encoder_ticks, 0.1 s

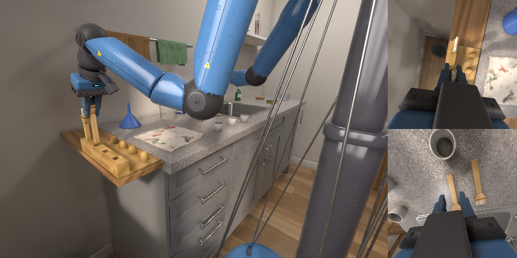R joints 14 26 75 0 -101 -105, 574 -340 980, 0 0 -100, 100 2 0, 35. L joints 25 8 114 10 -97 -20, 519 374 1070, 43 1 -90, 2 -100 0, 17. Torso joints 829. Base. Camera -110 573 1199, 64 -70 -31, -74 -68 1
2209,2342,2898,2048,903,848,35,2328,2135,3341,2162,941,1818,17,829,0,0,2048

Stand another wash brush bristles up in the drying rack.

2209,2342,2898,2048,902,848,35,2331,2135,3336,2163,946,1815,0,829,0,0,2048
